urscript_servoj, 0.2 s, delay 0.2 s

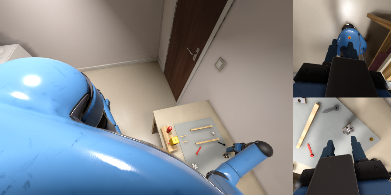R joints 32 12 82 0 -94 -32, 447 -449 119, 0 0 -100, 0 -100 0, 44. L joints 61 -8 122 0 -113 -22, 219 471 205, 0 0 -100, 64 -77 0, 26. Torso joints 837. Base. Camera 89 35 948, 45 27 -85, 52 -86 0
servoj([0.5640, 0.2181, 1.4294, -0.0043, -1.6468, -0.5630]) # right
rq_move(135) # right
servoj([1.0721, -0.1449, 2.1217, 0.0005, -1.9765, -0.3757]) # left
rq_move(185) # left
set_torso([0.837])
set_base([0.000, 0.000, 0.0000])

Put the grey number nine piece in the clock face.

servoj([0.3993, 0.3124, 1.2935, -0.0002, -1.6020, -1.0470]) # right
set_base([0.000, 0.000, -0.0001])
